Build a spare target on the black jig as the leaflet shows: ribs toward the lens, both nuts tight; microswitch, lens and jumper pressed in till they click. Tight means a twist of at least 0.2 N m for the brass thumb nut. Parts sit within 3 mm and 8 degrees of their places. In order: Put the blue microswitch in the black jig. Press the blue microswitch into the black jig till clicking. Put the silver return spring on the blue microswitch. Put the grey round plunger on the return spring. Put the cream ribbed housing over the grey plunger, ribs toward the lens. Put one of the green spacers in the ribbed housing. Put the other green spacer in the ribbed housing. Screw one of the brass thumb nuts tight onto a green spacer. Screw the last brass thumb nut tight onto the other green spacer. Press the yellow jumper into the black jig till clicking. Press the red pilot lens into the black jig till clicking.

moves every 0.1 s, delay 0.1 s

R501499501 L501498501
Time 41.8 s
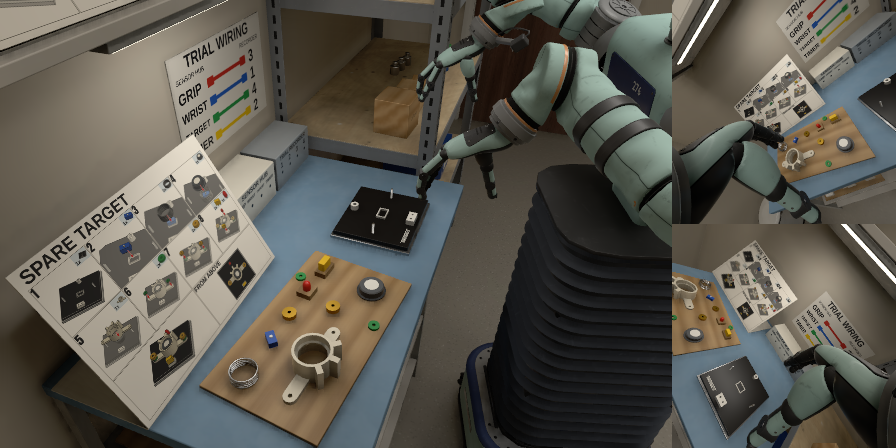C538 R550602481501600501400501507081t513490603i518589604m503589605e575555554 L543604404500600501600500494081t513510603i518411604m503411605e597579336

B502503494
B507512480
B513523463
B519531449
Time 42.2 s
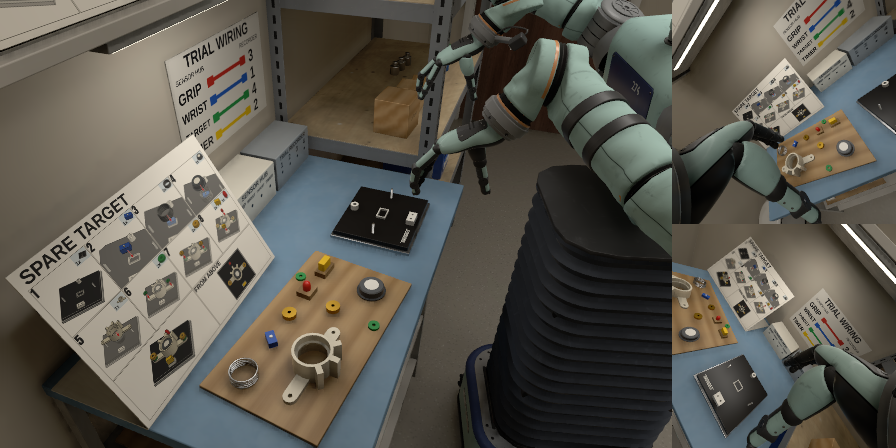C538 R550601484501600500401501513081t513490603i518589604m503589605e578555554 L537604407500600500599500488081t513510603i518411604m503411605e585579334

L497502494 B521534442
B521533444
B518528453
B512520467
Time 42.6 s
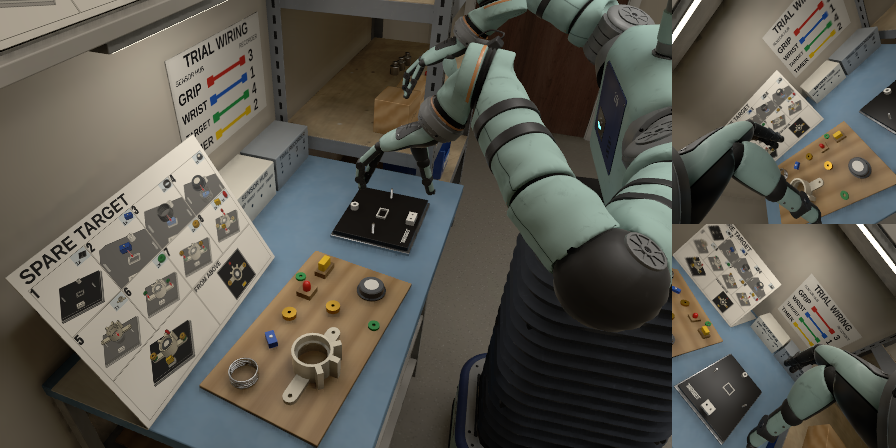C538 R542602484502600501404502529081t513490603i518589604m503589605e584555551 L518605410501600501596499472081t513510603i518411604m503411605e556579334

B505509485
R507497503
hold
hold
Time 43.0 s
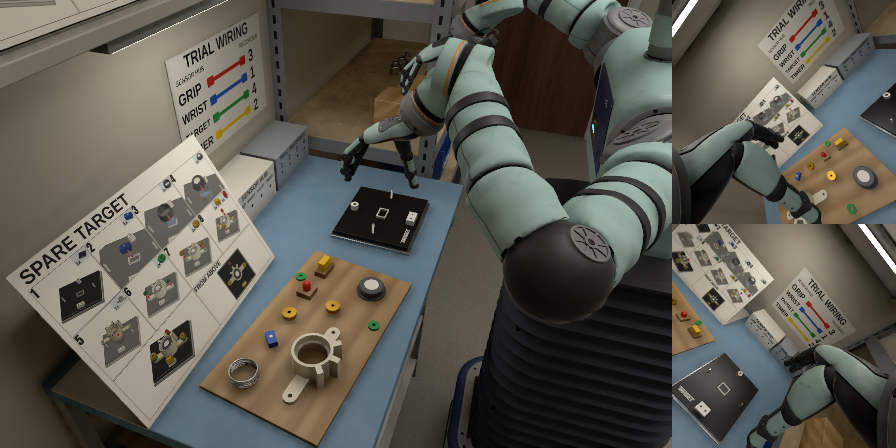C538 R543601487501600500405501532081t513490603i518589604m503589605e586555551 L517604413501600501595500469081t513510603i518411604m503411605e551578334

hold
hold
hold
hold
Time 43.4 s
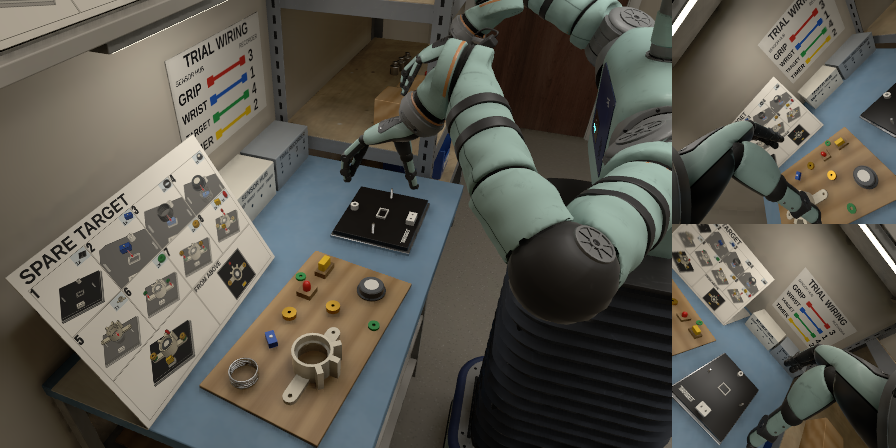C538 R542602486502600500405502532081t513490603i518589604m503589605e585555551 L516605413501600501595499470081t513510603i518411604m503411605e551579334

hold
hold
hold
hold
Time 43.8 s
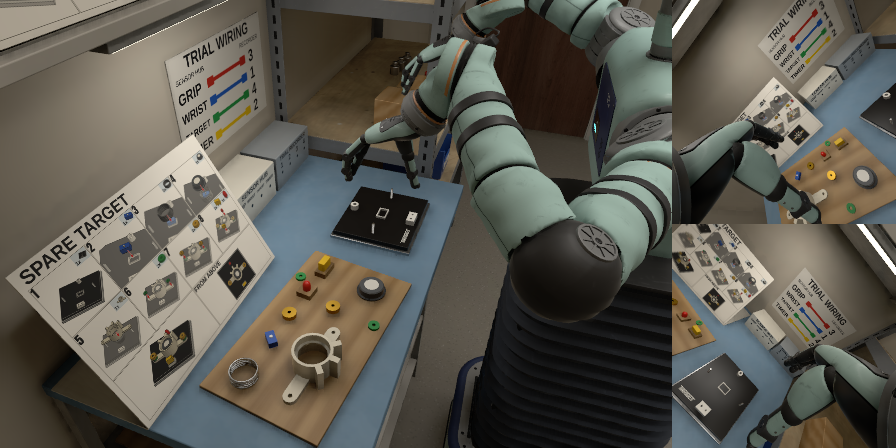C538 R543601486502600500405501532081t513490603i518589604m503589605e585555551 L516604413501600501595500470081t513510603i518411604m503411605e551579334

Li501500500m501500500
Li502500500
Lm502500500
hold
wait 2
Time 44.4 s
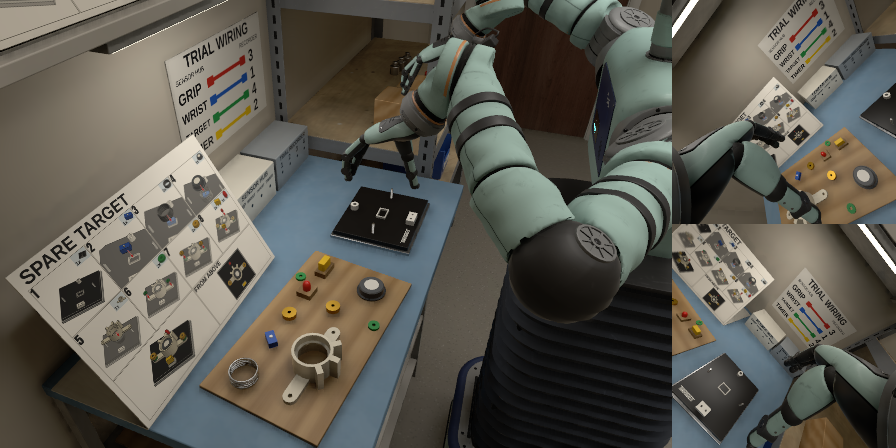C538 R543602486502600500405501532081t513490603i518589604m503589605e585555551 L516604413501600501595500470081t513510603i520411604m505411605e551579334

hold
R514489507499502497500 L491510496500497500500t500498501i500505501m500503500
R528479513497504494500 L481523491500493500500t500492501i500511501m500508500
R535474517497504493500 L475531488500489500500t500488501i500514501m500512500
R537473519497505492500 L471535487500486501500t500488501i500512500m500512500
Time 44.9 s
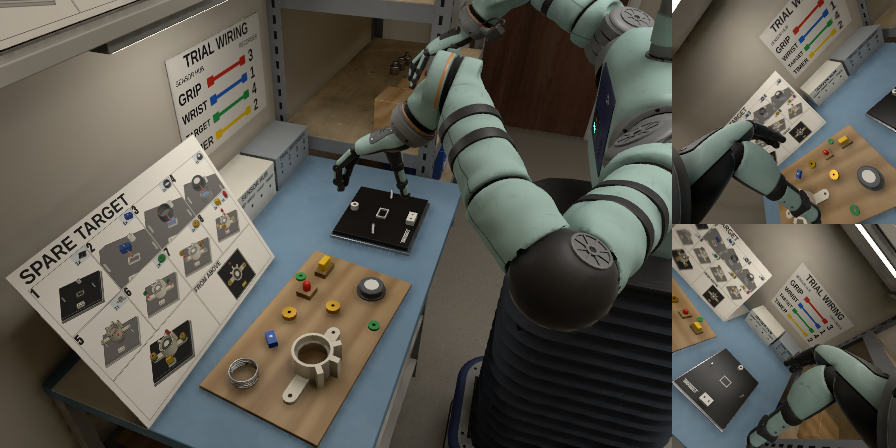C538 R550596490507600497407507535081t513490603i518589604m503590605e592551555 L510611410501600501597499476077t513507604i520419606m505415605e552584333

R536473518496505492500 L468537487499485501500i500511500m500512500
R536472516496505491500 L467539488499484501500t500494499i500511500m500512500
R536473517497505491500 L467539488500484501500t500497498i500511500m500512500
R535473518497505491500 L467539487500484501500t500493499i500505500m500510500
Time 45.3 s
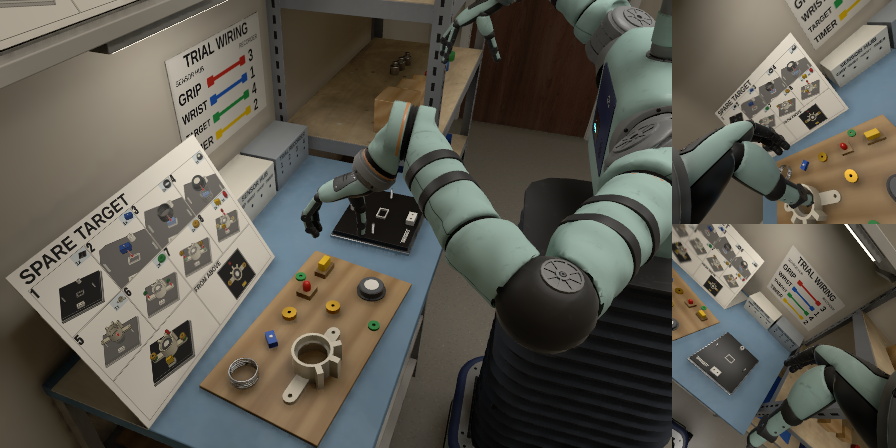C538 R566585497518598491411520541081t513490603i518589604m503590605e606547562 L496628405501600501600499499051t513495605i520433606m505430605e549594336

R534475516497505491500 L467538487499484501500t500489500i500504500m500505500e494530513
R532477514497505492500 L468539487499485501500t500497500i500503500
R527481512497504494500 L470539488500485501500t501485498i500509498m500508498
R522484510498503495500 L472538488500486502500t500498500i500501500m500501500
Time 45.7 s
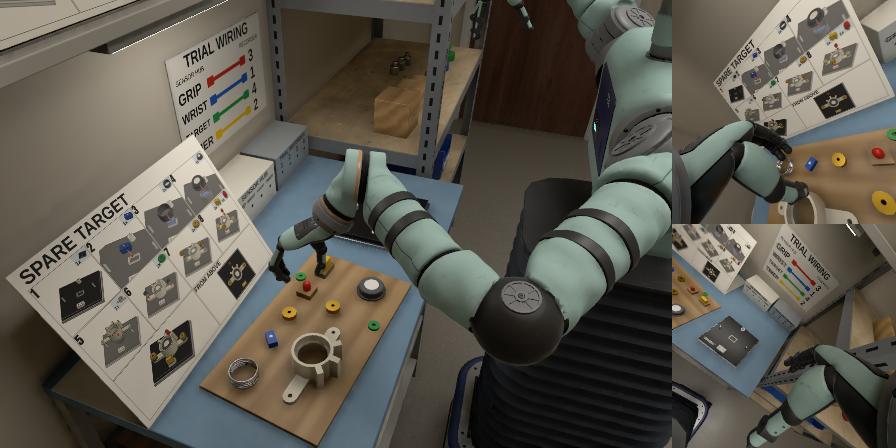C538 R580575504527595484417532546081t513490603i518589604m503590605e619545566 L481646399502600501598498522037t513488605i520439606m505437605e546606343

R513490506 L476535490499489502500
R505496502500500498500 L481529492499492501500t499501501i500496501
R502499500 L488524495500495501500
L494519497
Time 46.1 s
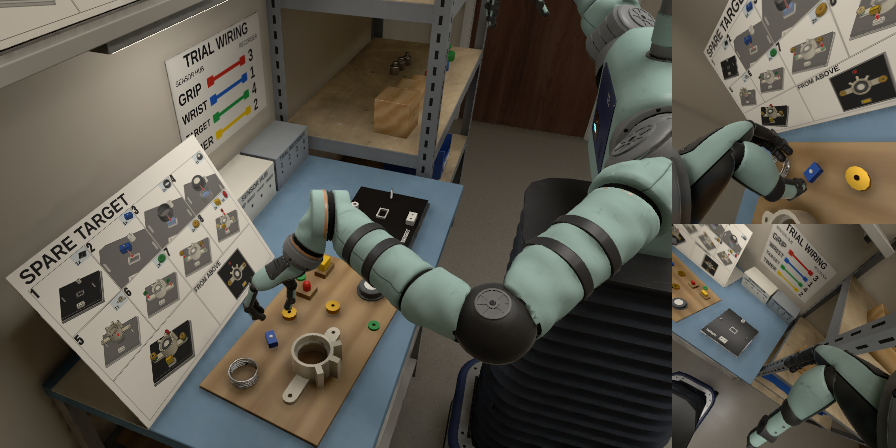C538 R584572506531594483419535547081t513490603i518589604m503590605e622544566 L472659395501600501593499536033t513484605i520439605m505439605e545612348

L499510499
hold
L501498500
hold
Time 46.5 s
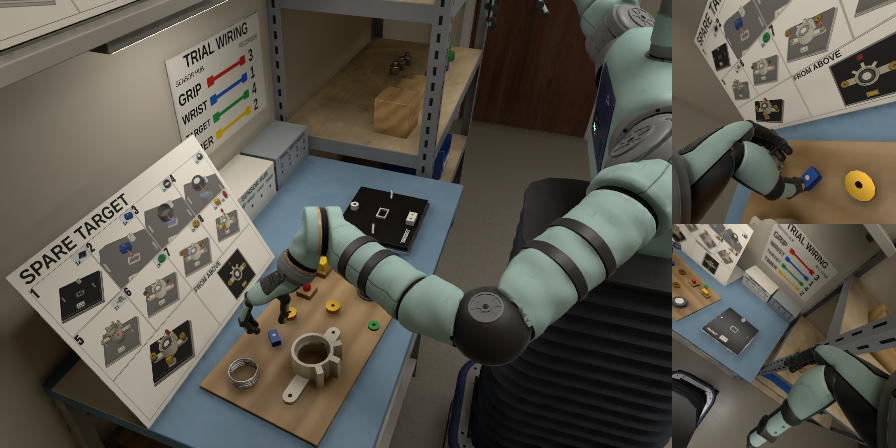C538 R584572506531593483419535547081t513490603i518589604m503590605e622544566 L470665395500600501593499537032t512483605i520439606m505438605e545615349

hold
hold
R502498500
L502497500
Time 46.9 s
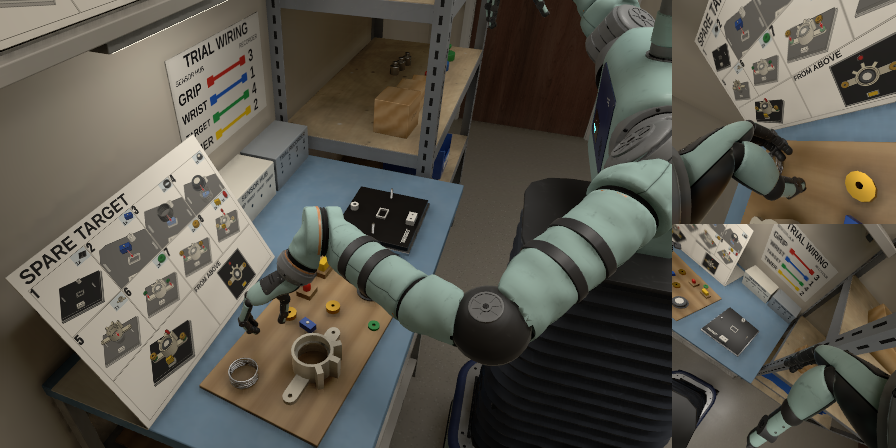C538 R584572506531593483419536547081t513490603i518589604m503590605e622544566 L470665395500600501593499537032t512483605i520439606m505438605e545615349

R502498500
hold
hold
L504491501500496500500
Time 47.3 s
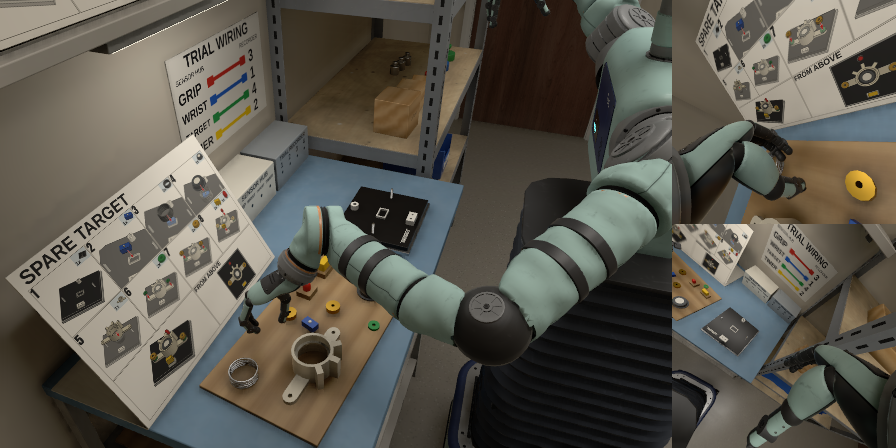C538 R585572506531593483419536547081t513490603i518589604m503590605e622544566 L470665394500600501593499537032t512483605i520439606m505438605e545614349

L508484503500492500500
L511484505499488500500
L514488506499485500500
L516493507500484500500
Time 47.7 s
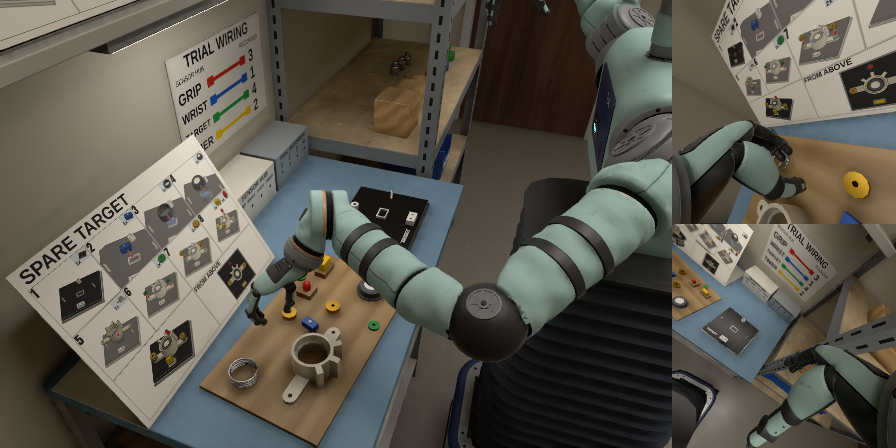C538 R585572506531593483419536547081t513490603i518589604m503590605e622544566 L474659396500600501585500553032t512483605i520439606m505438605e544614351

L516497508500484500500
L515499507500483500500
L515500507500484500500
L517504508499488500500
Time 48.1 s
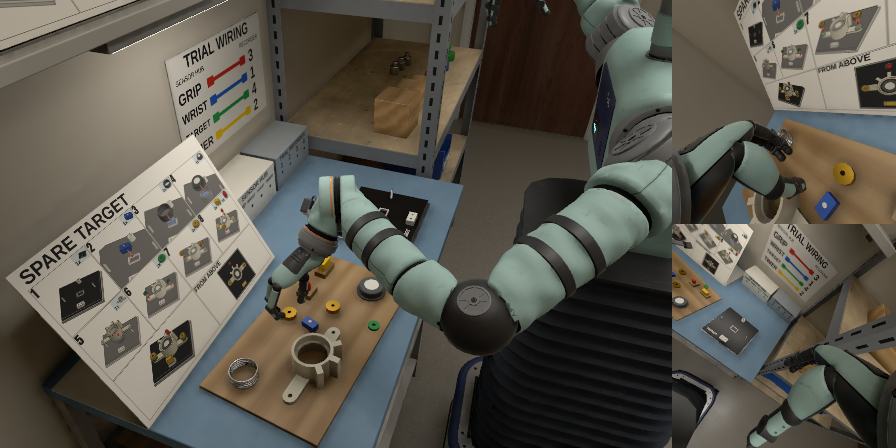C538 R585572506531593483419536547081t513490603i518589604m503590605e622544566 L479659399499600501572500570032t512483605i520439606m505438605e543616354

L517508509499492499500
L514512507500496499500
L509513504
L505507501
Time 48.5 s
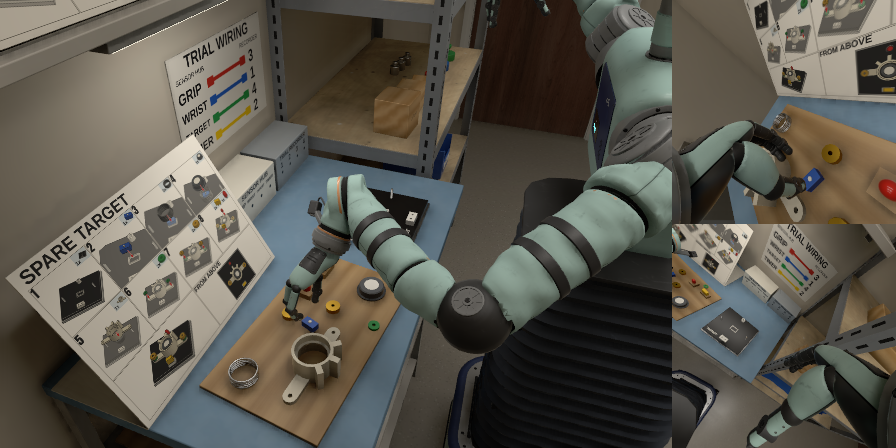C538 R585572506531593483419536547081t513490603i518589604m503590605e622544566 L486664402499600501564500577032t512483605i520439606m505438605e543621357

hold
L501499500
L501499500
L501500500
L502505501
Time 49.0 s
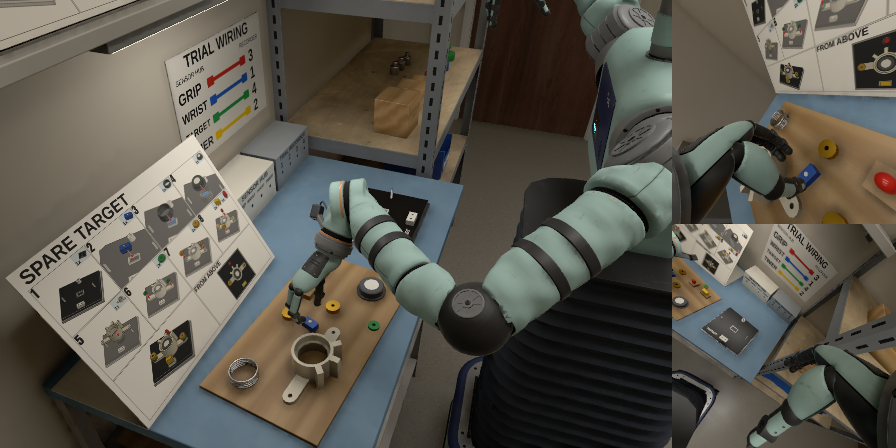C538 R585572506531593483419536547081t513490603i518589604m503590605e622544566 L486665402500600501564500577032t512483605i520439606m505438605e543621358

L502510502
L502513501
L502513500
L501511500
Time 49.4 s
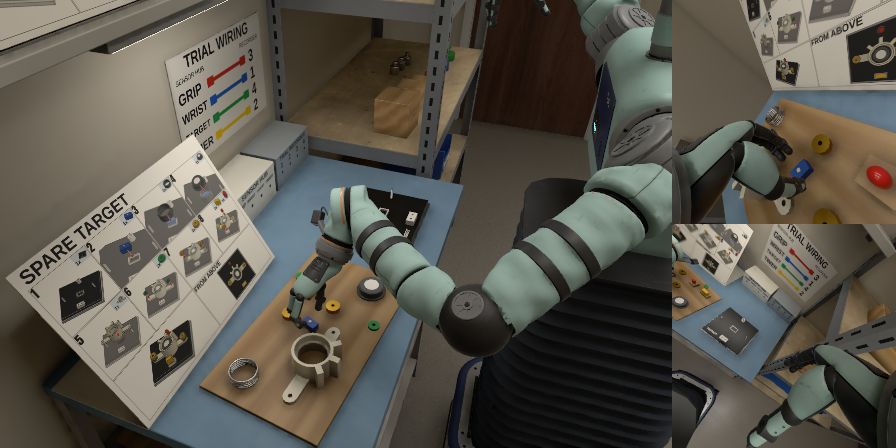C538 R585572506531593483419536547081t513490603i518589604m503590605e622544566 L486670403500600501564500577032t512483605i520439606m505438605e544624359

L501508500
L501504500
hold
hold
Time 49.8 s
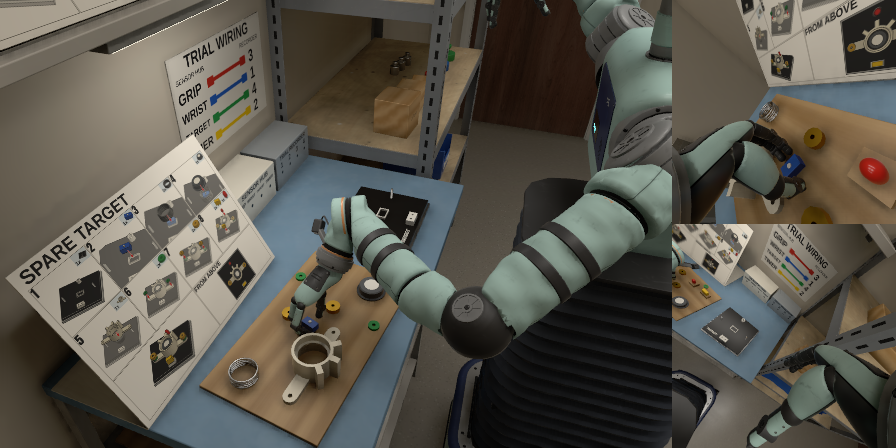C538 R585572506531593483419536547081t513490603i518589604m503590605e622544566 L486674403500600501564500577032t512483605i520439606m505438605e545625359

hold
L501499499t500493500i500506500m500505500
L500500499
Lt500493500i500506500m500505500
Lt500494500i500506500m500505500
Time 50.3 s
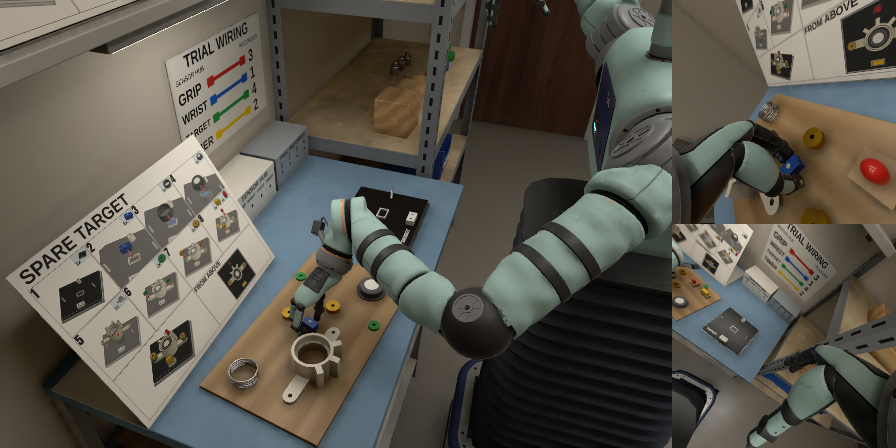C538 R585572506531593483419536547081t513490603i518589604m503590605e622544566 L486674403500600501564499577021t513477605i520444606m505443605e545625359

Lt500494500i500506500m500505500
L501497500t500494500i500506500m500505500
L501494500t500498500i500502500m500505500
L502490501t500497499i500503499m500501500
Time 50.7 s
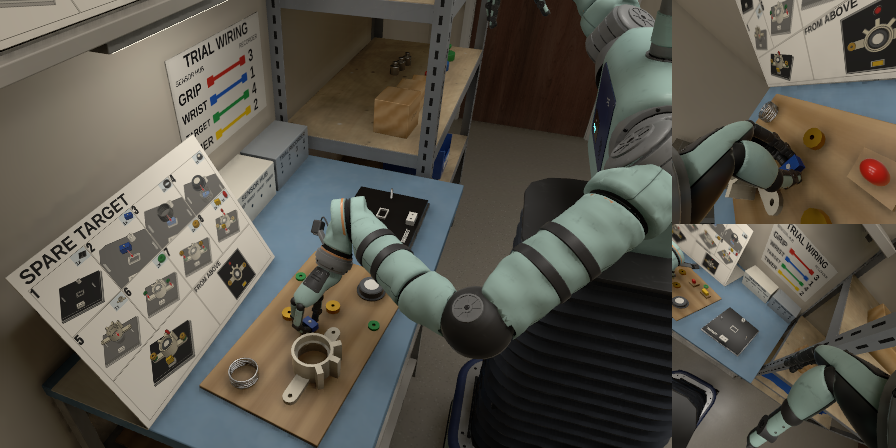C538 R585572506531593483419536547081t513490603i518589604m503590605e622544566 L486673403500600501564500577013t512474606i520448606m505447606e545624359

L505481509500505500500t501492497i499504498m500502498e495492500
L509472519500510500500t501487496i499506498m500503498
L514473528500514500500t502486496i499506498m500505498
L517480533500516500500i499507498
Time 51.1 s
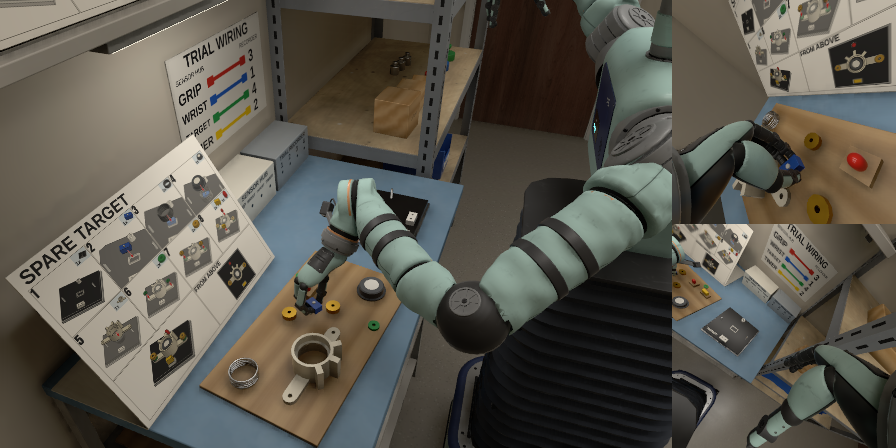C538 R585572506531593483419536547081t513490603i518589604m503590605e622544566 L490664411500600501574500567012t512472605i520449606m506447605e543621360

L518486536500517500500t502488496
L518490537500518500500
L518493538500518500500
L519494538500518500500
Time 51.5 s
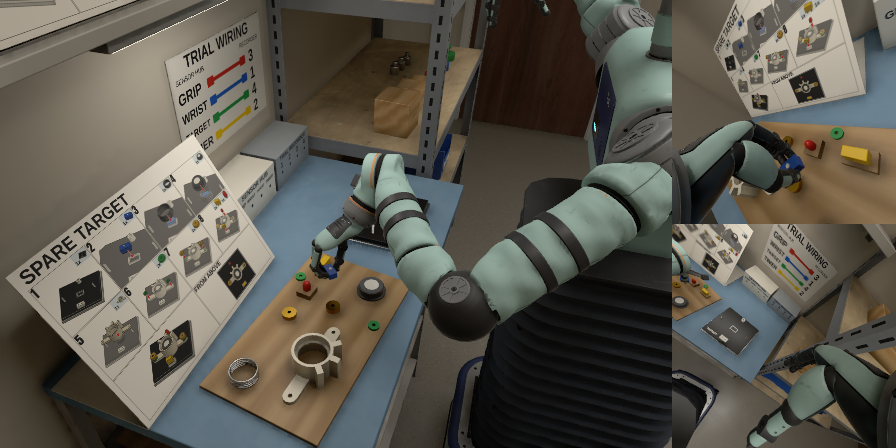C538 R585572506531593483419536547081t513490603i518589604m503590605e622544566 L497660427499600500589500545011t512472605i520449606m506447605e541623366

L519495538501518500500
L519496538501518500500
L519498538500518499500
L519499538500517499500
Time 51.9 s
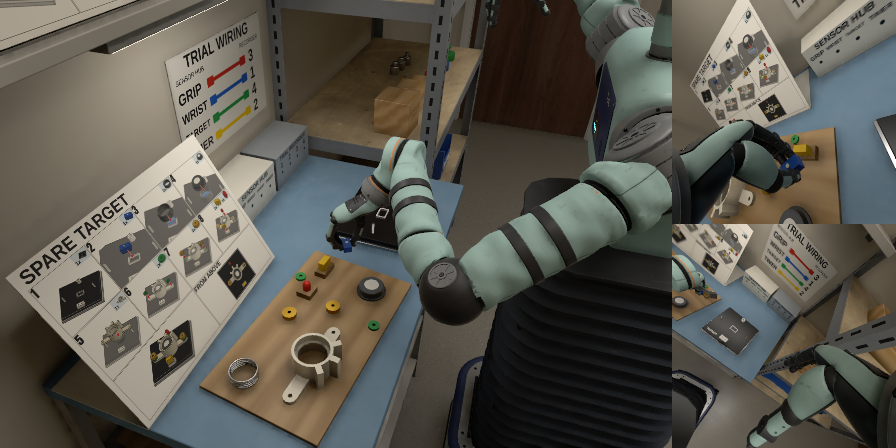C538 R585572506531593483419536547081t513490603i518589604m503590605e622544566 L505659445500600500598500519011t512472605i520449606m506447605e539624375

L519499539501517500500
L519500539501518500500
L519500538501518500500e497498522
L520500537501518500500e497497522
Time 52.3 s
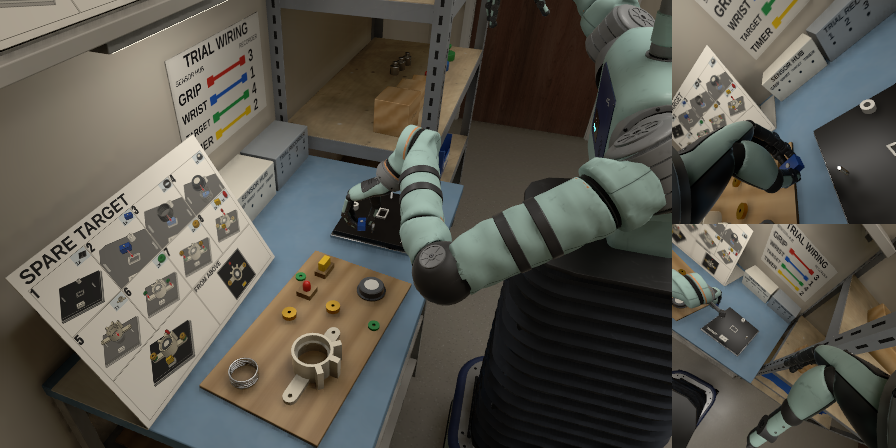C538 R585572506531593483419536547081t513490603i518589604m503590605e622544566 L513659462500600500600500492011t512472605i520449606m506447605e538625385

L519503537500518500500e499499523
L518506536501517500500e500500523
L516510532501513500500
L513512526501508500500
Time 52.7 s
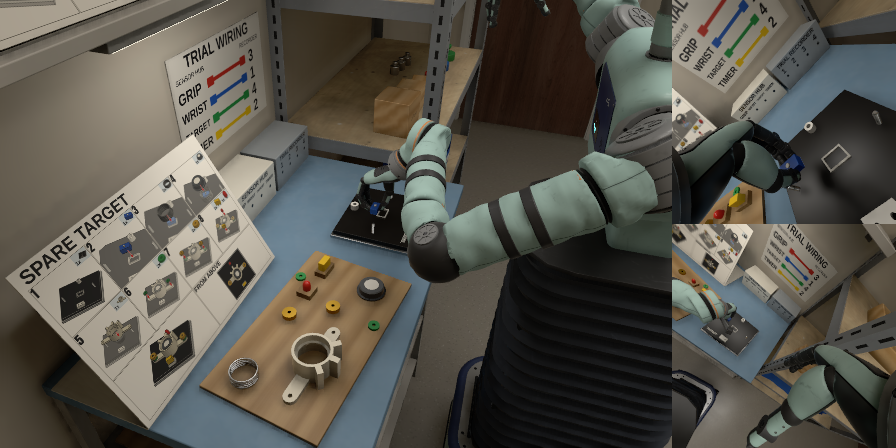C538 R585572506531593483419536547081t513490603i518589604m503590605e622544566 L521663478500600500595500468011t512472605i520449606m506447605e538625395

L509512519m499506498
L507510513501501500500
L504505506
hold
